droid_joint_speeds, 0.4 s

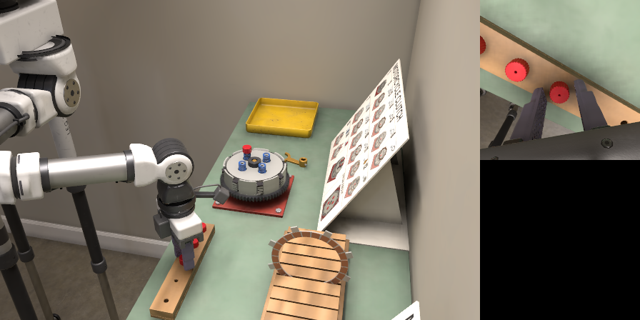R joints 89 94 -96 124 -90 83 -9, 597 -183 38, 0 0 -100, 70 -72 0, 34. Torso joints 643. Base. Camera 895 -813 685, -23 82 -53, 97 25 -3

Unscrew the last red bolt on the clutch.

[-0.02, 0.17, 0.32, 0.03, 0.31, 0.17, 0.63, 0.64, 0.000, 0.000, 0.000, 0.000]
